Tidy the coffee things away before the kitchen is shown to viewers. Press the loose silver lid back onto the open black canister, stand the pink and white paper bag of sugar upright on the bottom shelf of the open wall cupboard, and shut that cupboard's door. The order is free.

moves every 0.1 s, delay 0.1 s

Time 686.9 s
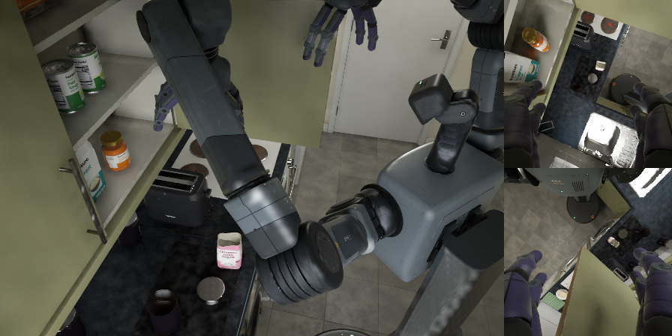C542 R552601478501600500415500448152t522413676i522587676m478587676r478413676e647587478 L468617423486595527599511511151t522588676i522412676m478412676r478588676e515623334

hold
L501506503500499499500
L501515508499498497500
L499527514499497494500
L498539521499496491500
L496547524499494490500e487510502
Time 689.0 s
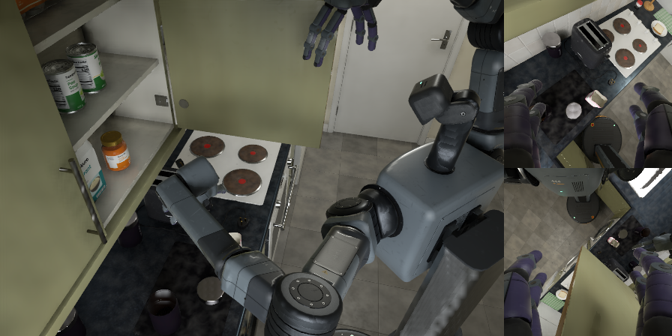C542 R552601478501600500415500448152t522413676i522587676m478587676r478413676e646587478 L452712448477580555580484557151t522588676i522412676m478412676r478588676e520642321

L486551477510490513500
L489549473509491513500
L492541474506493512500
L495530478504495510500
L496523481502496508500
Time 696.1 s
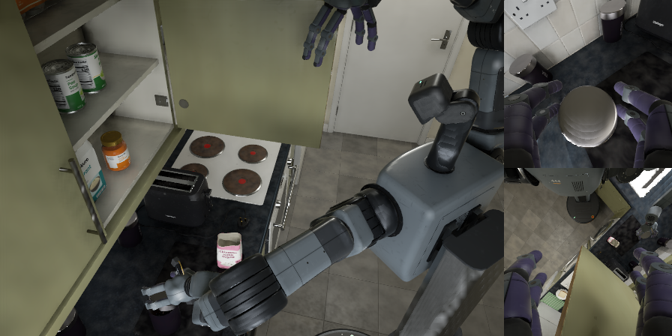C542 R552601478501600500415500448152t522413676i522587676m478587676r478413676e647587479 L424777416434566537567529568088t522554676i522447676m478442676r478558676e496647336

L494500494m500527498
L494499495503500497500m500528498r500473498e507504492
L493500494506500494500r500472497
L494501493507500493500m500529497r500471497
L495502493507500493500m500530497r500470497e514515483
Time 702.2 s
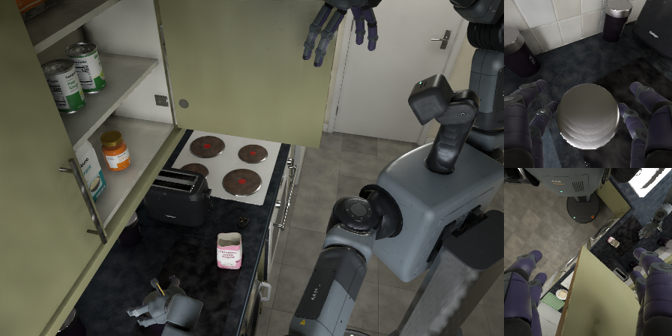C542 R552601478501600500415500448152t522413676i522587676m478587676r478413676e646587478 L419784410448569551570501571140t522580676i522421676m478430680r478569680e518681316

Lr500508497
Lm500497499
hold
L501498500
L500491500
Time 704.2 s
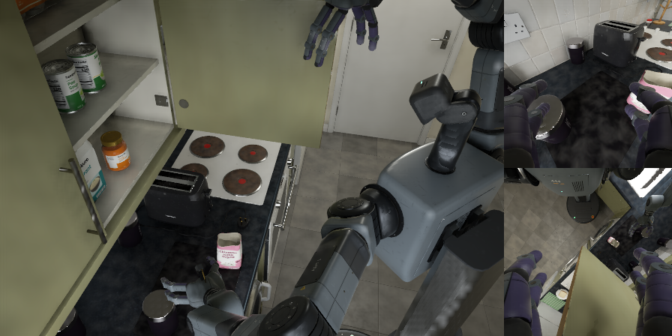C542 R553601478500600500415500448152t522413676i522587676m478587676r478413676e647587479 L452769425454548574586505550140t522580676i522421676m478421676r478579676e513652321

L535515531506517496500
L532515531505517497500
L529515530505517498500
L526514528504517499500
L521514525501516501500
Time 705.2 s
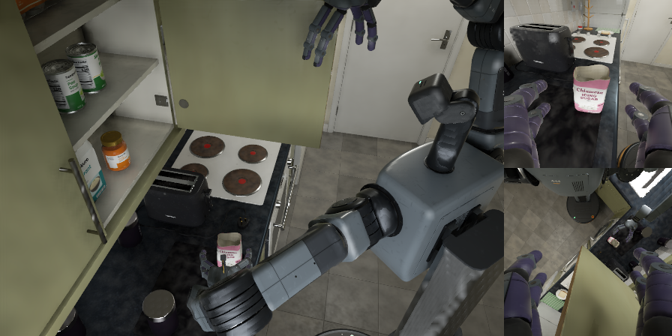C542 R552601479501600500415500448152t522413676i522587676m478587676r478413676e647587479 L475781449496542591600501504140t522580676i522421676m478421676r478579676e490661337

hold
L501500500
L500503503t500497500i500501500m500501500r500498500
L499508510500501500500t500493501i500507502m500507502r500493502
L499515519500502500500t500498500i500501500m500501500r500499500
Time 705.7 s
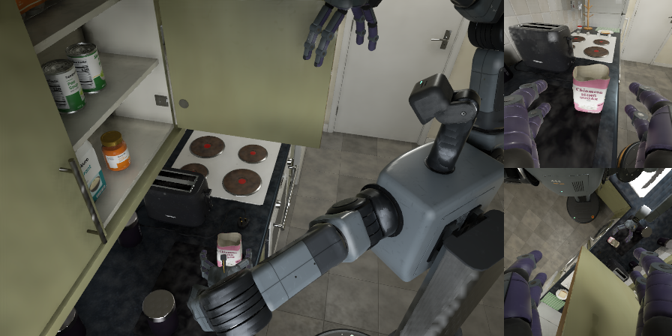C542 R552601478501600500415500448152t522413676i522587676m478587676r478413676e647587479 L475783450497542591600501503135t522577676i522422677m478422677r478577676e489663339

L500524529500502500500t500501499
L500528533500502500500
L500526532499502500500t500502500m500499499
L500522527
L500519521
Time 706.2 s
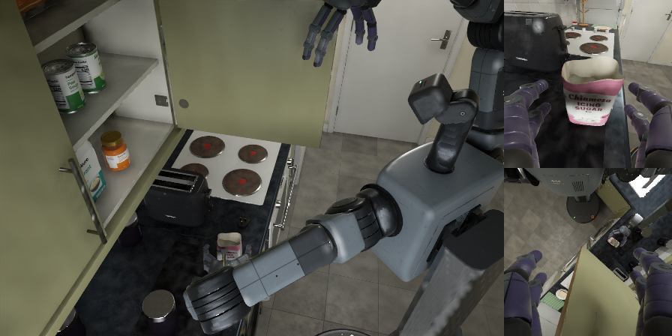C542 R552601479501600500415500448152t522413676i522587676m478587676r478413676e647587479 L475796466501542591600500499137t522578676i522422676m478422676r478578676e480677351

L500514514
L501506506
hold
L500500499
hold
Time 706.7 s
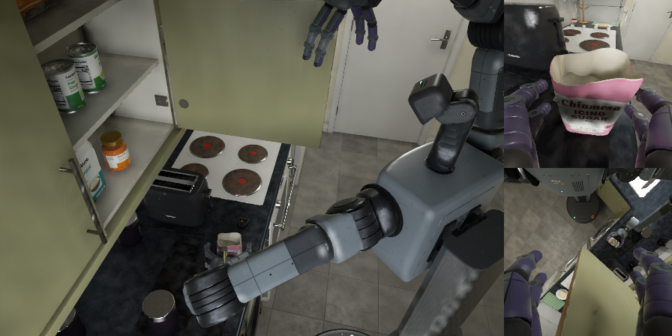C542 R552601478501600500415500448152t522413676i522587676m478587676r478413676e647587479 L475800470500542591600501500137t522578676i522422676m478422676r478578676e478681355

Lt500492500i500506500m500507500r500494500
Lt500487500i500511500m500512500r500489500
Li500511500m500512500r500489500
Lt500493500i500511500m500512500r500489500
Li500511500m500512500r500489500
Lt500496500i500511500m500512500r500489500
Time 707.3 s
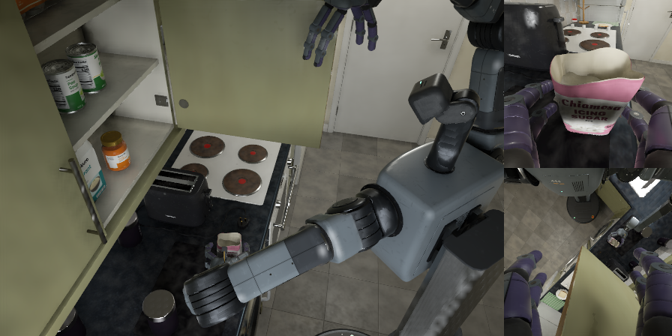C542 R552601478501600500415500448152t522413676i522587676m478587676r478413676e647587479 L475800470500542591600501500110t522565676i522436676m478438676r478564676e478681355

Lt500494500i500511500m500512500r500489500
Lt500492500i500511500m500512500r500496500
Lt500491500i500511500m500505500r500501500
Lt500501500i500502500m500503500r500497500
Lt500492500i500514498m500517498r500481499
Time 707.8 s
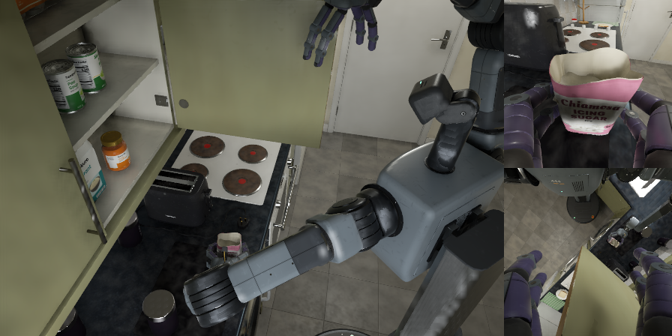C542 R552601478501600500415500448152t522413676i522587676m478587676r478413676e647587479 L475800470500542591600501499088t522558676i522451676m478450676r478558676e478681355

Lt500481499i500527495m500531495r500466496
L500496500t500475497i500534492m500537491r500460493
L499487501i500531493
L499473503
L499458504t500479498
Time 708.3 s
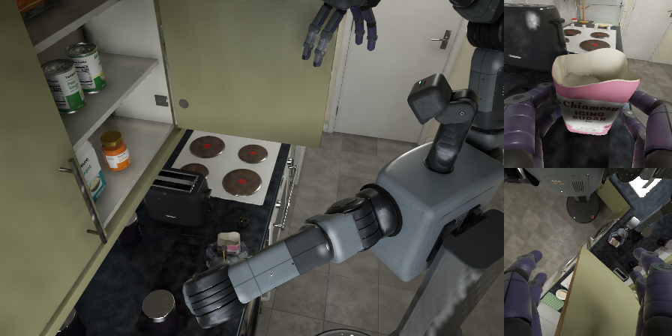C542 R552601479501600500415501448152t522413676i522587676m478587676r478413676e647587479 L474795470500543590600500500079t522554676i522456675m478454676r478552676e479678352

L497448503501499500500i500530493
L492447508501497500500
L487451515500495500500e512484484
L483455522500494500500
L481456524501493500500
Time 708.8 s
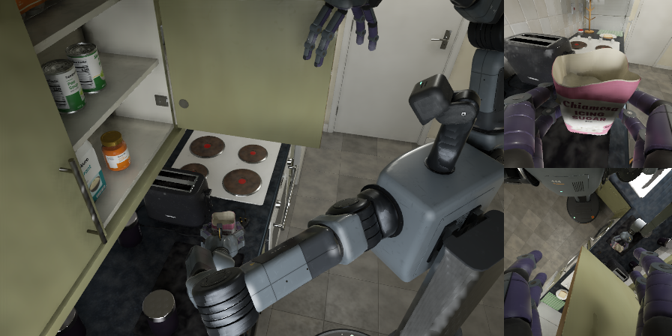C542 R552601478501600500415500448152t522413676i522587676m478587676r478413676e646588479 L468770477494543590600501507079t522554676i522456675m478454676r478552676e486667343

L481456523501492500500
L481454521500491500500
L482452519500490501500
L485451517500489501500
L487449516501488500500
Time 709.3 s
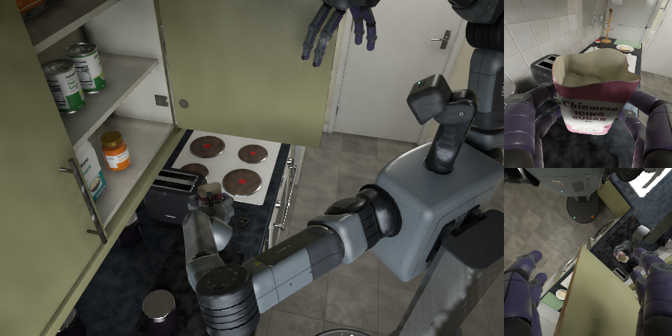C542 R552601479501600500415501448152t522413676i522587676m478587676r478413676e646588479 L457746489477543587597501525079t522554676i522456675m478454676r478552676e488663340

L490448514501487500500e505504493
L492446512501486501500e503504496
L494444508500485501500e502503497
L497444504500484500500e500501500
L500445499500482500500
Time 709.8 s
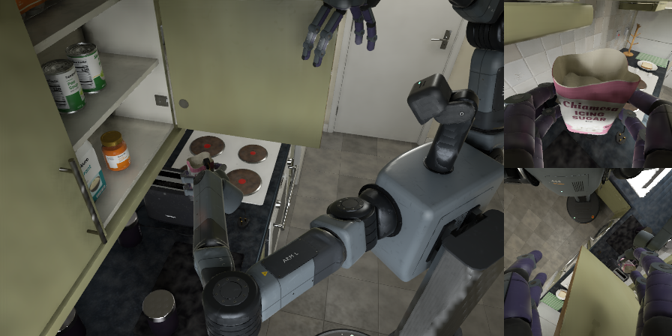C542 R552601479501600500415501448152t522413676i522587676m478587676r478413676e646588479 L452718494454543578587501550079t522554676i522456675m478454676r478552676e489665339

L502446495501482501500
L503446492501482501500
L503448491500481501500
L502449493500481501500
L500450495500482501500
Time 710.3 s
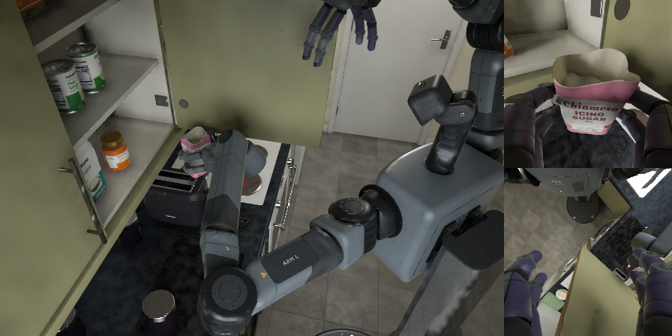C542 R552601478501600500415501448152t522413676i522587676m478587676r478413676e646588479 L452690489430542558564501577079t522554676i522456675m478454676r478552676e483667346

L497451497500482500500
L495452498500482500500e478504543
L494457499500484501500e482499542
L495467501500488501500
L497479502500492501500
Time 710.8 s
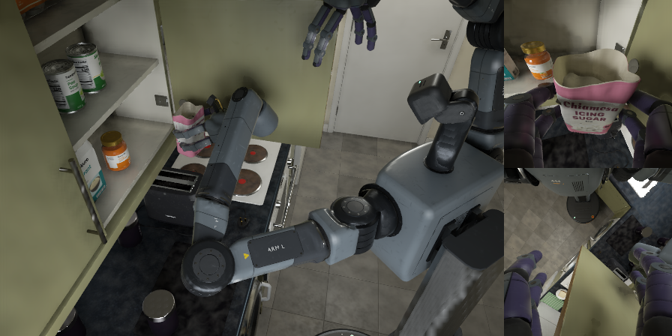C542 R552601479501600500415501448152t522413676i522587676m478587676r478413676e647587479 L448668487417543535539501592079t522554676i522456675m478454676r478552676e473668366

L499490501
hold
hold
L501497499
hold
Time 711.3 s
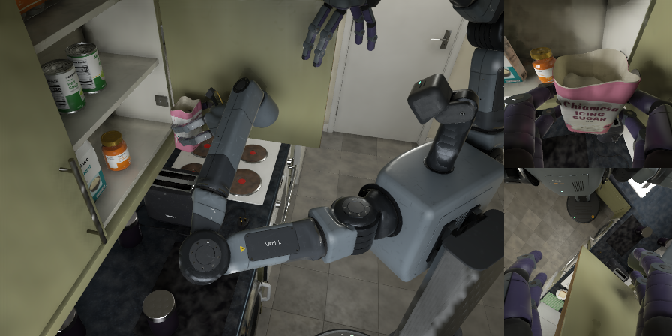C542 R552601478501600500415501448152t522413676i522587676m478587676r478413676e647587479 L447666488415542533536501593079t522554676i522456675m478454676r478552676e472668369

hold
L503496500
hold
hold
hold
L494498501
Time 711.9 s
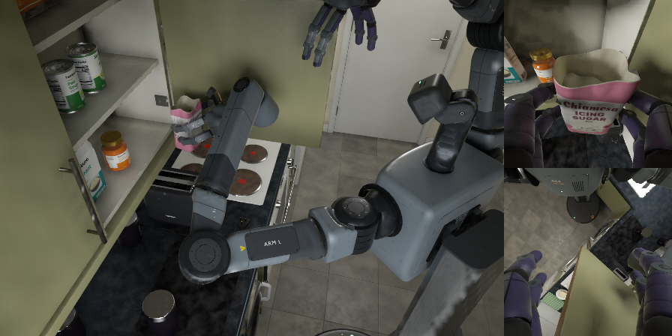C542 R552601479501600500415500448152t522413676i522587676m478587676r478413676e647587479 L447666488415542532536501593079t522554676i522456675m478454676r478552676e472668369

L484499505
L472500510
L463500514
L457501515
L455500516
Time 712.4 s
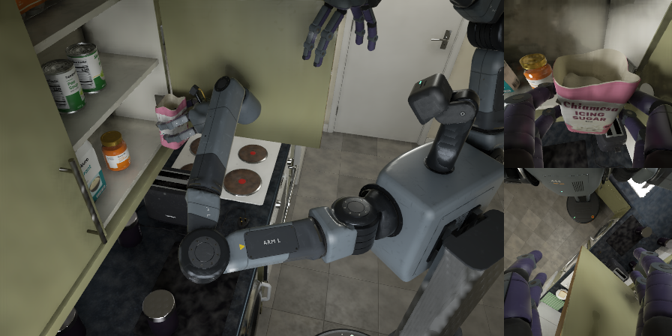C542 R552601479501600500415500448152t522413676i522587676m478587676r478413676e647587479 L430667494415542532536502593079t522554676i522456675m478454676r478552676e471670371

L455499516
L457499515
L464503512
L474506508
L486507504
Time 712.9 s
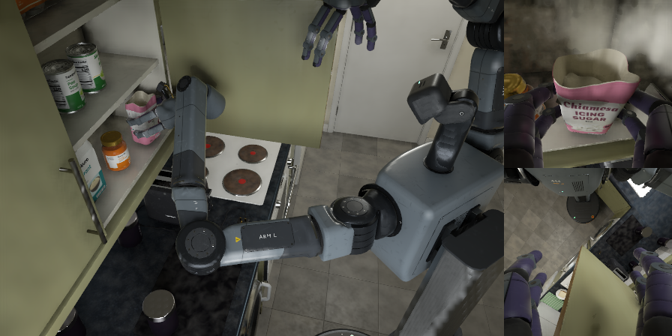C542 R552601479501600500415501448152t522413676i522587676m478587676r478413676e647587479 L408671502415543532536502593079t522554676i522456675m478454676r478552676e470671378

L496507501
L502504500
hold
hold
hold
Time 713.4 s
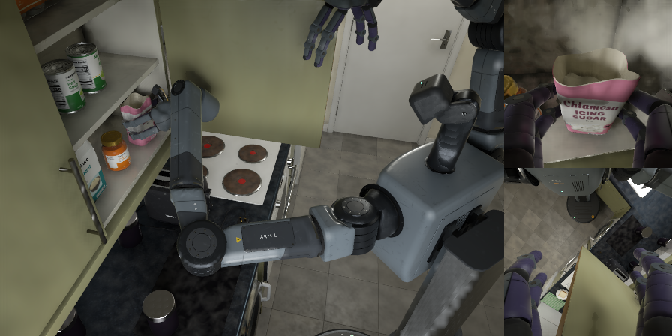C542 R552601478501600500415500448152t522413676i522587676m478587676r478413676e647587479 L406672502415542533536501593079t522554676i522456676m478455675r478552676e470672377

R510500501500500502500t500504500i500496500m500496500r500504500e514501508 L501505501t500485499i499523496m499526495r499473496
R523500502501501505500t500512500i500488500m500488500r500512500e531503517 Lt500495500i500508499m500509499r500491500
R537500506501502508500e548505518 Lt500501500i500499500m500499500r500501500
R544502509500502510500t500509500i500489500m500489500r500511500e558510520 Lt500501500i500498500m500498500r500501500
R547502511498504511500t500506500i500489500m500489500r500511500e559518526 Lt500502500i500497500m500498500r500502500
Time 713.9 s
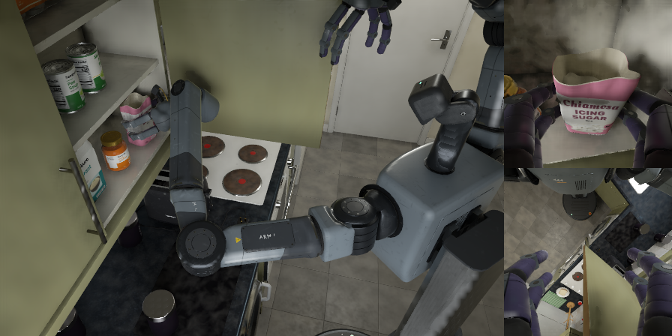C542 R566602480490599501414492450130t522425676i522574676m478574676r478426676e666590486 L406672502415542533536501593085t522556676i522453676m478451675r478555676e470672377

R546501514497506511500t500505500i500489500m500489500r500511500e556523526 L501504501t500503500i500497500m500497500r500503500e500497499
R540500519495508510500t500505500i500489500m500489500r500511500e547528529 Lt500512500i500482500m500484500r500511500
R533501526492510509500t500507500i500489500m500489500r500511500e535532534 Lt500514500i500476499m500477500r500515500
R521503533489511507500t500508500i500489500m500489500r500511500e523532535 L505501498t500507500i500483500m500483500r500509500
R509506536488512505500t500509500i500489500m500489500r500511500e511529533 L513500495i500495500m500495500
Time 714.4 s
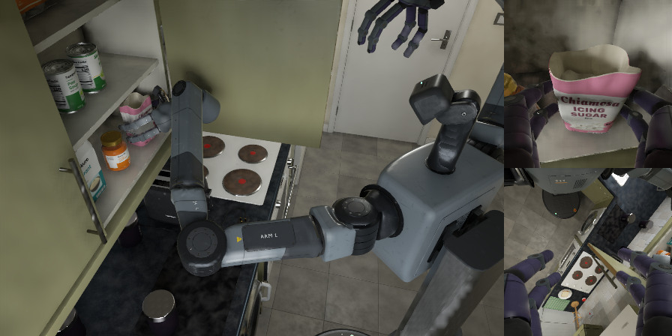C542 R585603491470595493411469467103t522436676i522557676m478557676r478443676e690606503 L408673501415542533537501593120t522570676i522431676m478430676r478569676e470671377

R498506536488512504500t500509500i500489500m500489500r500511500e500525530 L525499491t500498500r500499500
R489506533487512503500t500509500i500489500m500489500r500511500e492521527 L538498486i500502500
R483506531487512501500t500509500i500488500m500488500r500512500e489515522 L546498481
R480508530487513501500t500509500i500488500m500488500r500512500 L549499479i500501500m500501500
R478508528487513501500t500511500i500488500m500488500r500512500 L549505477499501499500
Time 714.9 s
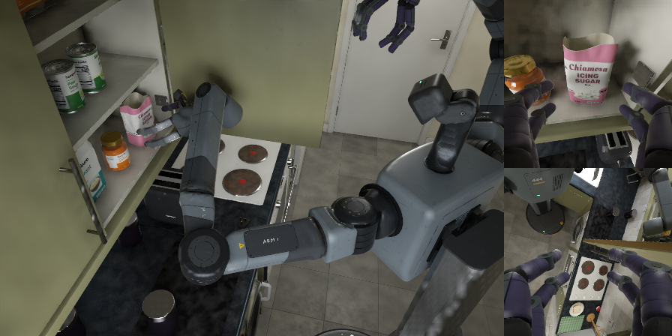C542 R579607510462590478408461498071t522450676i522540676m478540676r478460676e687616517 L428672494415541533537501593117t522568676i522432676m478432676r478568676e472670369

R477507529487512500500t500512500i500487500m500487500r500513500 L546515476499502499500
R473507529487512500500t500512500i500487500m500487500r500513500e485501507 L538527477499504499500
R470508528487513500500t500513500i500487500m500487500r500513500e484500506 L525539477499507498500
R466508526487513500500t500513500i500487500m500487500r500513500e480500507 L514548478499509497500
R462508525487513500500t500513499i500494499m500494499r500506499e476500508 L507551479499509497500
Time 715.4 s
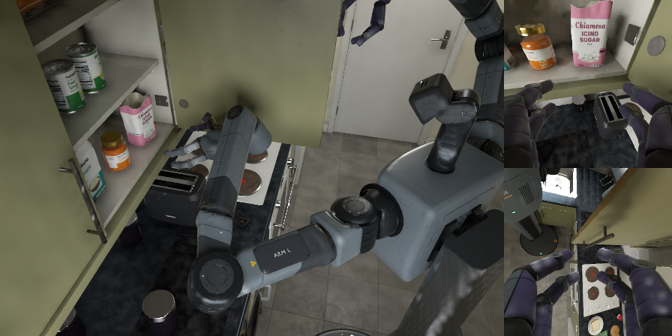C542 R564611525456583466411465529032t522470676i522521677m478521677r478479677e678617521 L446688481420543541546501589116t522568676i522432676m478432676r478568676e481668349

R460508524487512499500t500513499i500494499m500494499r500506499e472504511 L503552481498509498500
R458509522487512499500t500503499i500497499m500497499r500503499e467513517 L503554484498510498500
R455511520487513500500t500504498i500488496m500488496r500512496e466517517 L504554487499510498500
R453512517487513500500t500502500i500498500m500498500r500502500e465518515 L504553488499510498500
R452512512487512500500i500501501m500501501r500499501e466515511 L505552487499510498500
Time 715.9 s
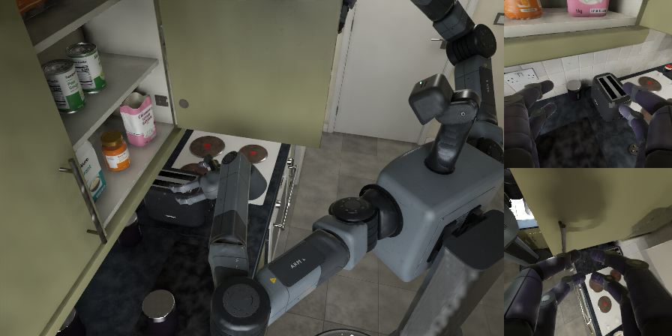C542 R540616536449574457420478557010t522481675i522510674m478510674r478490674e659623529 L448718474429546554561502579116t522568676i522432676m478432676r478568676e493664334

R451513507487511500500t500502501e466516510 L506552485499510498500
R450513502487510500500t500503501 L505550485499510498500
R450514498488509501500t500504498i500492497m500492497r500508497e468515505 L503548484499509498500
R452514493489508501500t500512495i500481492m500481492r500519492e471516504 L502541486499507498500e507505493
R457512487490506502500t500502499i500497499m500497499r500503499e475512502 L500530489499505499500e509517490
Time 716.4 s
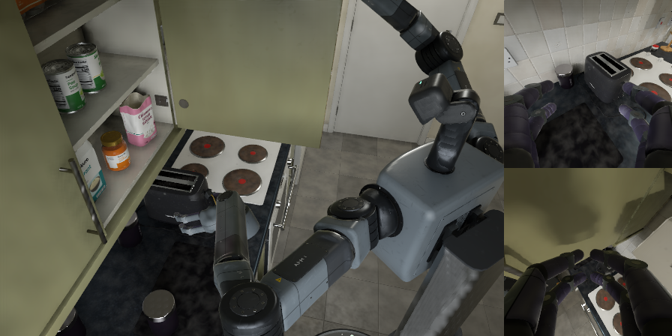C542 R512623537442564450432495573000t522488673i522506673m478508673r478492673e639631532 L451744466441549564574501568116t522568676i522432676m478432676r478568676e498662329

R464508484492504502500t500504499i500496498m500495498r500505498 L500518493499504499500e509518491
R475506485494503502500t500497503i500510504m500507503r500493503 L501508496e506511494
R486503489497501502500 Le502503498
R496501496m500506502r500494502 L501499500500500500500
Ri500503501
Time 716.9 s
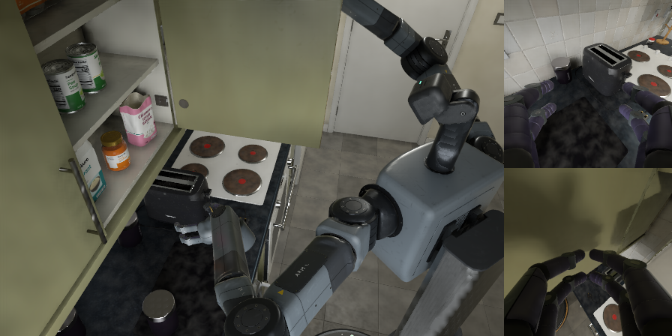C542 R500626531438557446435501576009t522486676i522514676m478514676r478486676e632633532 L451749464443550566576501565116t522568676i522432676m478432676r478568676e501667326

R501500501 L501500501
hold
R498500495500501500500 L501504497500501500500e504502496
R497501487 L502511492500504500500e510508492
R496501480500501500500 L505518485500508500500e518510486
